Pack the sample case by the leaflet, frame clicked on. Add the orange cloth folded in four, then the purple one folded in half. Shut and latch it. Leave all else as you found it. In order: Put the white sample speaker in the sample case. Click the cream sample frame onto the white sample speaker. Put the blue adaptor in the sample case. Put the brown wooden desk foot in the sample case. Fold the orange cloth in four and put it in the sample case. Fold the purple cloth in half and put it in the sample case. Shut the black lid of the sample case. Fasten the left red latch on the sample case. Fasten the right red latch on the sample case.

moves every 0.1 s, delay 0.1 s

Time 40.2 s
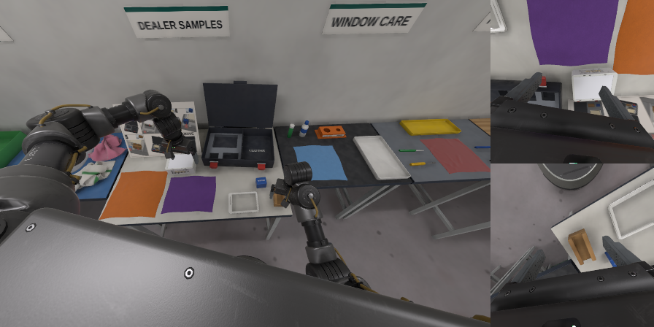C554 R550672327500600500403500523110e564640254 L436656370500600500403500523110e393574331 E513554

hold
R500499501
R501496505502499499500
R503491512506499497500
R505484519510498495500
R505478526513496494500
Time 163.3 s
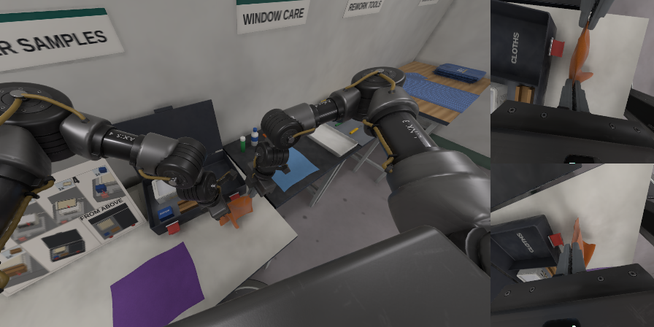C548 R511634334476597499548511413003e582546350 L488634322519595523548511413004e420540311 E483548

hold
hold
R500500500
hold
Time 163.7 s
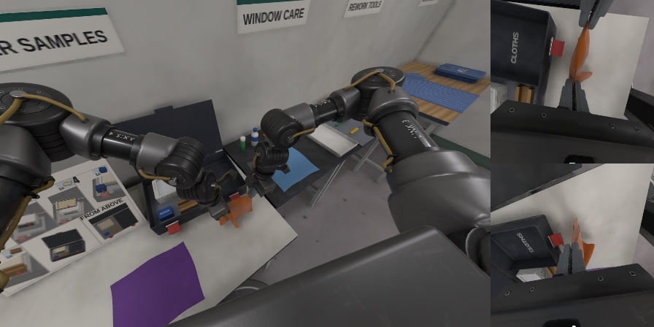C548 R511634334477597499549511413003e582546350 L488634321519596522548510413004e420540311 E483548

hold
hold
hold
R494504512 L494503512500500501500
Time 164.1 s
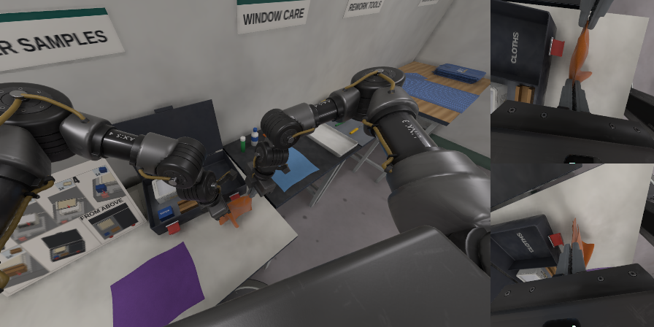C548 R511634334477597499549511413003e583546350 L488634321519596522548510413004e420540311 E483548

R487507523 L487507523501500502500
R482510530501501501500 L482510530e490506498
R481511532502501501500 L480511533501500501500e491505498
R482511532502500501500 L481511533501500502500
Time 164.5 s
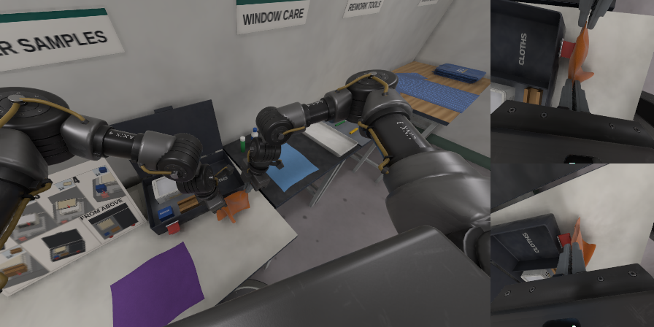C548 R506638344476597499548511413003e578550351 L483637331517596523548512413004e416542310 E483548

R482511532502500501500 L482511531501500502500
R483512530502500501500 L484512529502500501500
R484514528503500501500e483508501 L484514527502500501500
R485516527503500501500e484508501 L484516527502500501500e498507500
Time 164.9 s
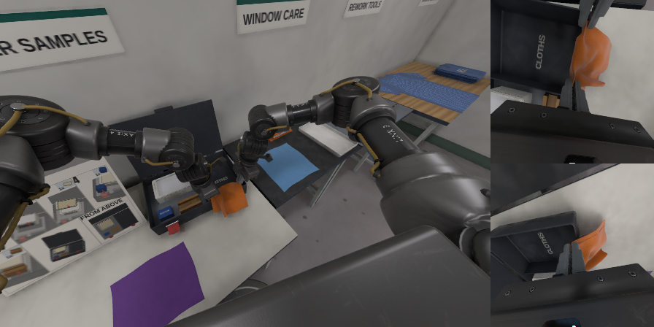C548 R498643358475597501548514414003e571553352 L475643345515596524548514413004e414546310 E483548

R486517525502501502500e484509500 L485516526502500501500e500513500
R486517524e483512500 L487517525502500501500e500516502
R487518524502500501500 L487518523
R487519523 L487518522
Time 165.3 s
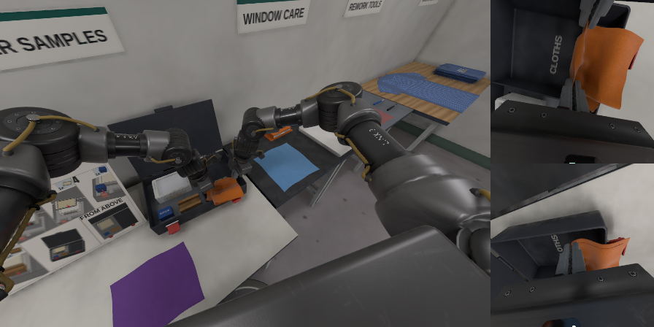C548 R492650368473596504548516414003e563558352 L469650356514596526548517414004e414552310 E483548

R488520521 L488519521
R488519521 L488519521501500500500
R489518520 L488519521
R490515518 L490515519
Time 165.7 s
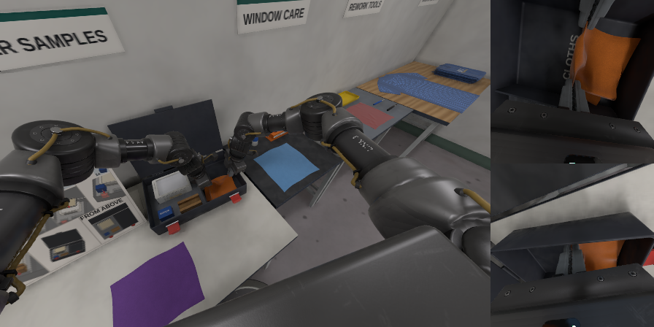C548 R487658378473596504548517414003e554564350 L464658365514595526548517414004e417559311 E483548

R491511516 L491511515
R492508514 L492508513
R493507511 L493507511
R496504507 L496504507
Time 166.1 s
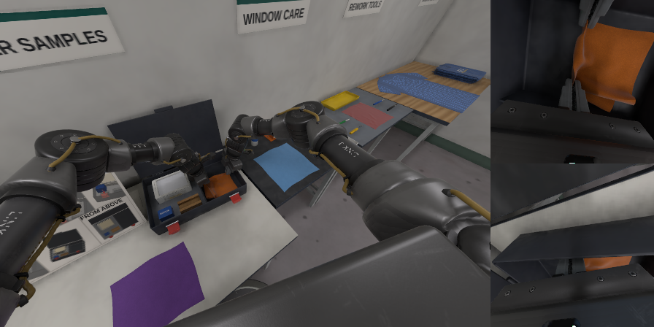C548 R483663385473596504548517414003e545568348 L460663372514595527548517414004e420563311 E483548

hold
hold
hold
hold
hold
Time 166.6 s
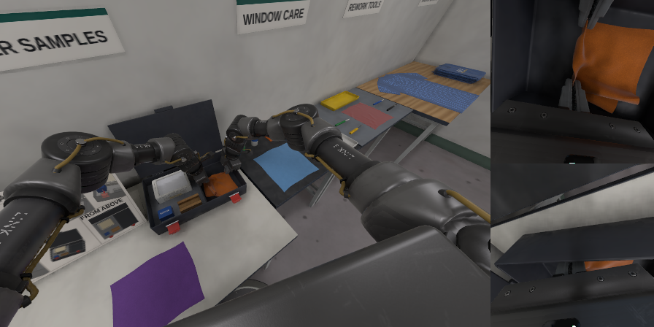C548 R482664386473596505548518414003e545569348 L459663373514595527548517414004e420563311 E483548

R500501501
hold
hold
R500501501500500500522 L499501501500500501521
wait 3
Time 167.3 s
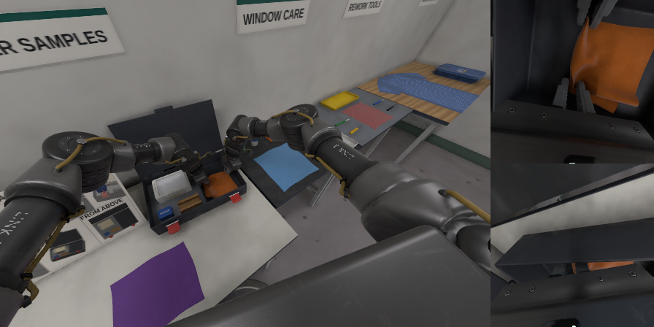C548 R482664386473596505548518414024e545569348 L459663373513595527548517414025e420563311 E483548

L501500500
hold
R499500501 L500500501
R495500509 L496499508
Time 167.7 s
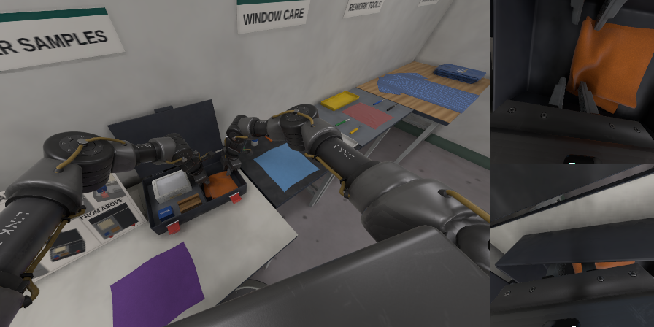C548 R482664386473596505548518414025e544569348 L459663373513595527547518414025e421563311 E483548

R491497515 L492497515
R491485513 L492486514501500500500
R495473508501500500500 L495473508
R499462502502500501500 L498462502502500501500
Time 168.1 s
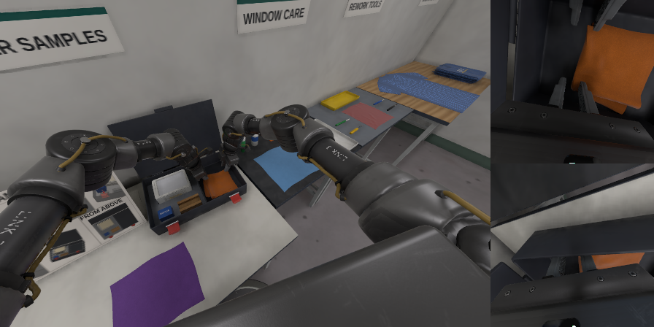C548 R480658391473596505548518414025e539566346 L457658378513595527547518414025e422560311 E483548

R502458498502500501500 L501458497502499501500
R506462497 L503462493501495501500
R508471496501498500500e518476506 L502471489499489501500
R509483495500496499500e513483504 L502484485498480501500
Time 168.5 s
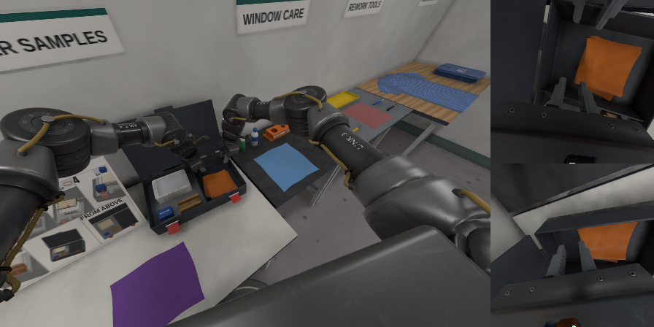C548 R481642390472596507549521415025e547555350 L457642376510595530554520418025e417548311 E483548

R510492494499495498500e508490502 L502492482497471500500
R513496493498494498500e509494502 L502496479496466500500
R514497493499494498519e511494503 L503498476495465500519
R514498492499494498500e511495503 L505499475495464501500
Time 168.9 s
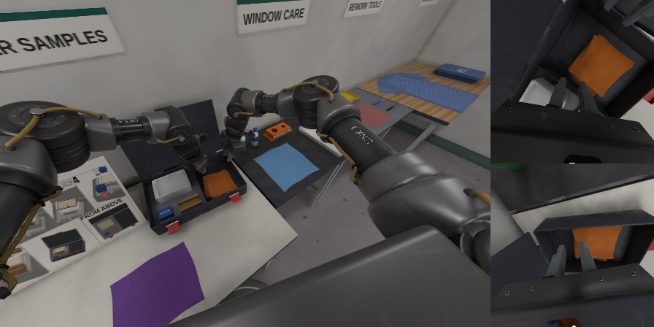C548 R486640387474597504556518419028e552551351 L458639367496596526585517451027e419547312 E483548

R513499491499493498500e509493501 L506499475495464501500
R512498491499494498500e509493501 L507499476496465500500e518498504
R512498490499494498500 L507500475496464498500e519489503
R511498489499495498500 L509499476497464497500e518484502
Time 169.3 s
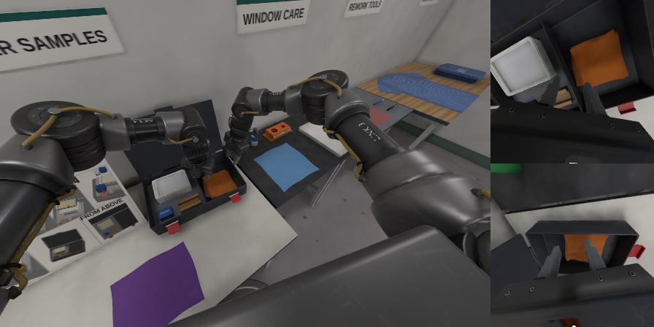C548 R492640383477597500564515425044e556549351 L461640356486598515599514500044e426547313 E483548

R510499489499495498500 L511498476497464497500e516485501
R509499488499495498500 L513498476497465497500e513492501
R508497488499494498500 L514497477497464497500e508492500
R508498488499494498500 L513499476497464496500e504497500
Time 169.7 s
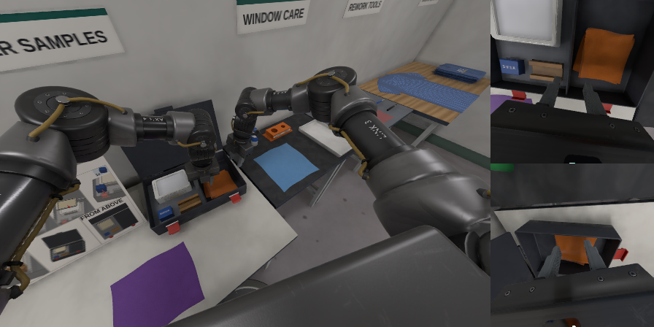C548 R496639378480598497570513430044e559547352 L466639346486599504586511550044e431541313 E483548

R508498488499495498500 L513498478497465496500e502499500
R508498488499495498500 L514498478498464496500e498499500
R509499488499495498500 L515499478500464496500e492500499
R509498488499495498500 L515498479501464496500e490497498
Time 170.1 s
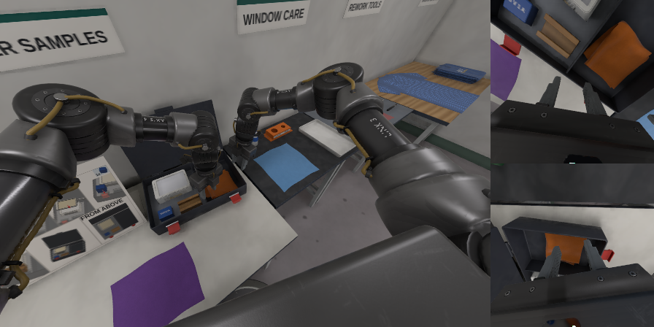C548 R499638373483598495575510435044e562545352 L472638337492600496549508587044e430541313 E483548

R508498487499495498500 L515498479501465496500e491502499
R508497485500495499500 L517497479501465496500e488505499
R508498482500494498500 L518499479501464495500e489509499
R508499481499493498500 L519499480501464496500e492512500
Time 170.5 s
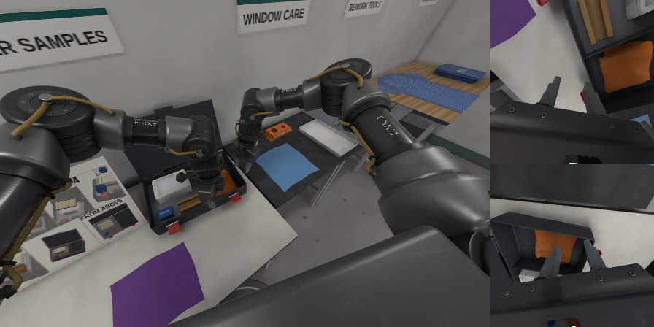C548 R503637367486599493581507441044e565542352 L479636328501600496500504600044e426542313 E483548

R507497482499493497500 L518497483502464497500e496509501
R507499481500492497500 L517498486503464497500e504499500
R506498481500492497500 L517498487503465498500e508496501
R506498482499492497500 L516498487503466498500e511501501
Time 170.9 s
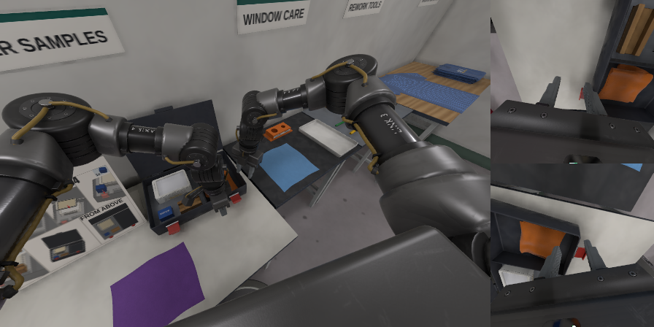C548 R506636359491599492587504451044e566540351 L486636321505600502449501586044e427543313 E483548

R505497483499492497500 L517497488503468498500
R505500485500494497500 L512499490503475498500
R503498489500495498500 L509499494502482499500
R501499493 L505500496501490499500
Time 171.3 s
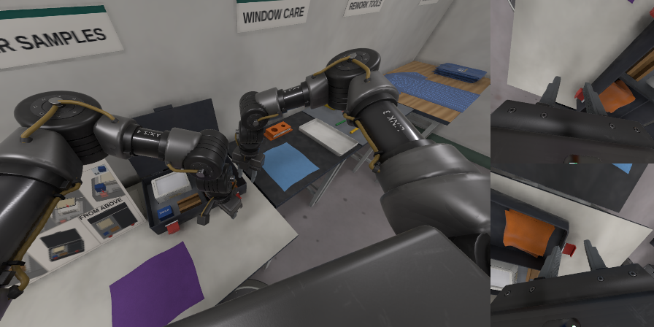C548 R508635353496599491592500460044e565538351 L492634317506599508420500561044e432544314 E483548

L502500499500496500500
L500500500
hold
hold
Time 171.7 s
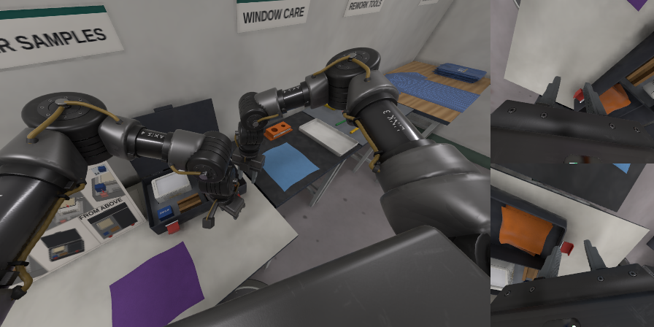C548 R508634352496599490592500460044e565538351 L493634317506599509418500558044e432544314 E483548

hold
hold
R500499499
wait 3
B500500503
B500500511
